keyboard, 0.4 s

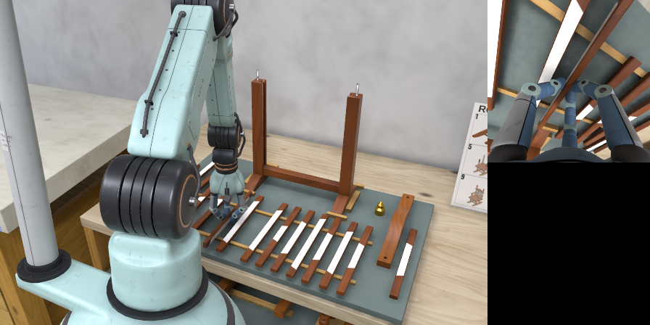R -63 746 1001, -1 100 0, -88 -1 47, 4, tips 0 -13 146, 6 7 143, -5 7 144. Base. Camera 787, -1 50 87, 100 3 0

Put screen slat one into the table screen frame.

> r5 z28 thumb 0 2 -2 index -2 -1 -3 middle 2 -1 -3
